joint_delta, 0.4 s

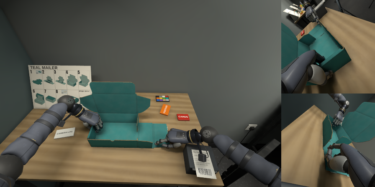R joints 29 46 -52 94 94 -44 -59, 477 -133 876, 8 25 -96, 27 93 27, 0, tips 33 78 95, 29 110 122, 5 40 64, -10 37 59, -22 37 54. L joints 41 36 -36 65 82 -86 -84, 548 275 896, 0 5 -100, 5 100 5, 3, tips 16 -41 122, 18 -59 124, 4 -59 123, -13 -58 120, -27 -59 109. Torso joints 801. Base. Camera 132 1 1523, 77 2 -64, 3 -100 0

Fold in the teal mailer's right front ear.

R476506484549439543567500t500501500i500500499m500500500r500500500l500500501 L501494496485495505494497t499469482i502522490m501510496r501504499l500500500 B500500500
